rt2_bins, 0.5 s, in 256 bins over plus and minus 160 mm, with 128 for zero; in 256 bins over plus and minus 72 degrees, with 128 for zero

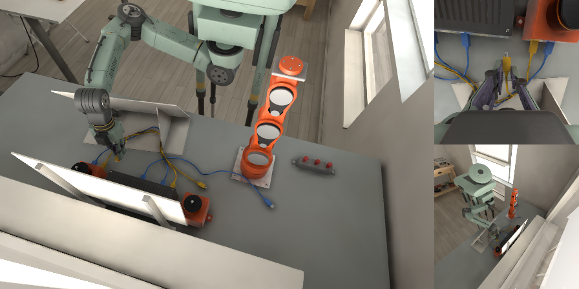R 625 -281 108, 11 1 -99, 7 -100 0, 15. Base. Camera 934 152 860, -50 -11 -86, -27 96 3

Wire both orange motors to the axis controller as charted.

0 130 208 118 128 118 122 255 128 128 128
